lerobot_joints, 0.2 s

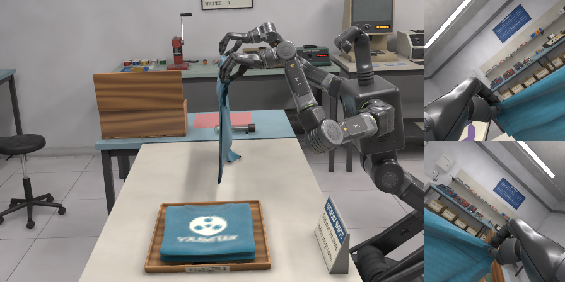R joints 115 57 -61 97 -123 70 -142, 607 -315 443, 64 0 -76, 76 0 64, 0, tips 16 37 125, 21 51 126, 5 53 126, -12 47 122, -27 49 109. L joints 97 44 -32 98 43 -85 28, 607 301 441, 64 1 -77, -77 0 -64, 0, tips 15 -38 125, 22 -52 126, 5 -50 126, -13 -47 122, -28 -49 109. Torso joints 190. Base. Camera 613 2078 783, 3 -95 -30, -100 -1 -4
{"right_j1.pos": 115.0, "right_j2.pos": 57.2, "right_j3.pos": -61.0, "right_j4.pos": 97.1, "right_j5.pos": -123.4, "right_j6.pos": 69.6, "right_j7.pos": -142.4, "right_grip.pos": 0, "right_thumb_x.pos": 15.8, "right_thumb_y.pos": 36.8, "right_thumb_z.pos": 124.7, "right_index_x.pos": 21.4, "right_index_y.pos": 51.4, "right_index_z.pos": 126.0, "right_middle_x.pos": 5.1, "right_middle_y.pos": 52.9, "right_middle_z.pos": 126.2, "right_ring_x.pos": -12.4, "right_ring_y.pos": 47.0, "right_ring_z.pos": 122.0, "right_little_x.pos": -27.2, "right_little_y.pos": 49.1, "right_little_z.pos": 109.5, "left_j1.pos": 96.6, "left_j2.pos": 44.4, "left_j3.pos": -31.6, "left_j4.pos": 98.3, "left_j5.pos": 42.9, "left_j6.pos": -84.6, "left_j7.pos": 28.3, "left_grip.pos": 0, "left_thumb_x.pos": 15.1, "left_thumb_y.pos": -38.4, "left_thumb_z.pos": 125.0, "left_index_x.pos": 22.4, "left_index_y.pos": -51.6, "left_index_z.pos": 126.1, "left_middle_x.pos": 4.9, "left_middle_y.pos": -50.3, "left_middle_z.pos": 125.7, "left_ring_x.pos": -12.6, "left_ring_y.pos": -46.9, "left_ring_z.pos": 121.5, "left_little_x.pos": -28.1, "left_little_y.pos": -48.7, "left_little_z.pos": 109.4, "t1.pos": 190.0, "forward.pos": 0.0, "left.pos": 0.0, "turn_left.pos": 0.0}

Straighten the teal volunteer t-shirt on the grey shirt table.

{"right_j1.pos": 112.6, "right_j2.pos": 56.6, "right_j3.pos": -61.8, "right_j4.pos": 95.8, "right_j5.pos": -125.4, "right_j6.pos": 66.6, "right_j7.pos": -142.0, "right_grip.pos": 0, "right_thumb_x.pos": 19.7, "right_thumb_y.pos": 73.0, "right_thumb_z.pos": 106.3, "right_index_x.pos": 18.8, "right_index_y.pos": 30.0, "right_index_z.pos": 115.8, "right_middle_x.pos": 5.0, "right_middle_y.pos": 41.2, "right_middle_z.pos": 119.9, "right_ring_x.pos": -12.4, "right_ring_y.pos": 47.0, "right_ring_z.pos": 122.0, "right_little_x.pos": -27.1, "right_little_y.pos": 49.1, "right_little_z.pos": 109.5, "left_j1.pos": 94.1, "left_j2.pos": 44.1, "left_j3.pos": -32.0, "left_j4.pos": 97.2, "left_j5.pos": 41.4, "left_j6.pos": -81.3, "left_j7.pos": 28.1, "left_grip.pos": 0, "left_thumb_x.pos": 20.2, "left_thumb_y.pos": -75.8, "left_thumb_z.pos": 105.6, "left_index_x.pos": 18.1, "left_index_y.pos": -28.0, "left_index_z.pos": 114.8, "left_middle_x.pos": 4.8, "left_middle_y.pos": -40.3, "left_middle_z.pos": 119.5, "left_ring_x.pos": -12.5, "left_ring_y.pos": -47.0, "left_ring_z.pos": 121.1, "left_little_x.pos": -28.0, "left_little_y.pos": -48.6, "left_little_z.pos": 109.4, "t1.pos": 190.0, "forward.pos": 0.1, "left.pos": 0.1, "turn_left.pos": 0.0}
